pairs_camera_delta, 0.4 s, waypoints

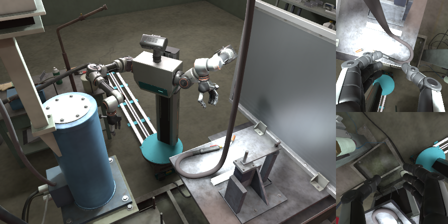R -358 124 1706, 0 76 65, 4 -65 76, 45, tips 0 -32 145, 23 31 146, 0 31 146, -23 31 146. L 236 -48 1484, 21 88 42, -81 40 -43, 39, tips 0 29 145, 23 -28 147, 0 -27 146, -23 -28 147. Base. Camera 1528, 0 -76 -65

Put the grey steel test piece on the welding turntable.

R: position x=+0 y=+0 z=+0 grip=+1 thumb thumb_x=+0 thumb_y=-1 thumb_z=+0 index index_x=+0 index_y=+0 index_z=+0 middle middle_x=+0 middle_y=+0 middle_z=+0 ring ring_x=+0 ring_y=+0 ring_z=+0 | L: position x=+0 y=+0 z=+0 grip=+1 thumb thumb_x=+0 thumb_y=+0 thumb_z=+0 index index_x=+0 index_y=+0 index_z=+0 middle middle_x=+0 middle_y=+0 middle_z=+0 ring ring_x=+0 ring_y=+0 ring_z=+0 | base forward=-11 left=-14 turn_left=+0.7
